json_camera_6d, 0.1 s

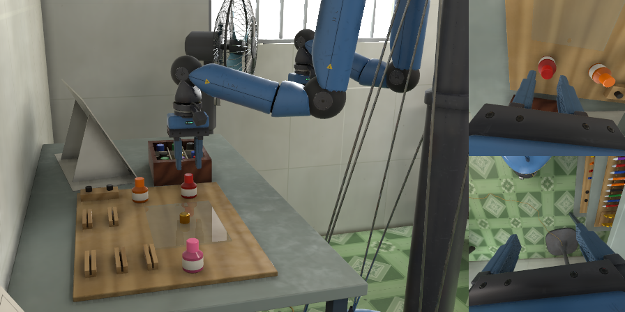R 222 -146 1742, -1 96 29, -92 10 -37, 94. L -112 18 1310, -1 96 30, -98 6 -21, 37. Base. Camera 496, 1 -96 -29
{"right": {"position": [0.222, -0.146, 1.742], "rotation": [0.384, 0.274, -0.882, -0.923, 0.102, -0.371], "gripper": 0.094}, "left": {"position": [-0.112, 0.018, 1.310], "rotation": [0.221, 0.290, -0.931, -0.975, 0.058, -0.213], "gripper": 0.037}, "base": [0.000, 0.000, 0.000]}

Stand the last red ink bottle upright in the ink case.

{"right": {"position": [0.221, -0.146, 1.742], "rotation": [0.384, 0.274, -0.882, -0.923, 0.103, -0.371], "gripper": 0.094}, "left": {"position": [-0.112, 0.024, 1.310], "rotation": [0.221, 0.285, -0.933, -0.975, 0.057, -0.214], "gripper": 0.037}, "base": [0.000, 0.000, 0.000]}
